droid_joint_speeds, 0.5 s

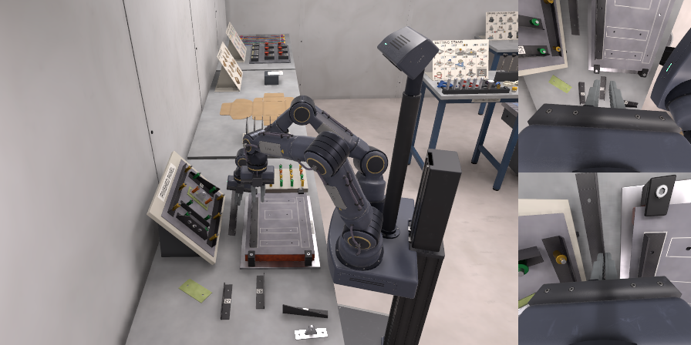R joints -20 58 -19 80 -4 37 85, 593 -114 911, 17 5 -98, -94 -28 -18, 2. L joints -5 20 22 98 -27 74 -39, 422 126 1133, 0 0 -100, -97 -26 0, 17. Torso joints 590. Base. Camera 78 1213 1966, 25 -80 -54, -96 -28 -3

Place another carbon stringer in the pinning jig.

[-0.02, -0.05, -0.01, 0.02, 0.00, 0.03, 0.00, 1.00, 0.00, 0.00, 0.00, 0.00, 0.00, 0.00, 0.00, 0.84, 0.000, 0.000, 0.000, 0.000]
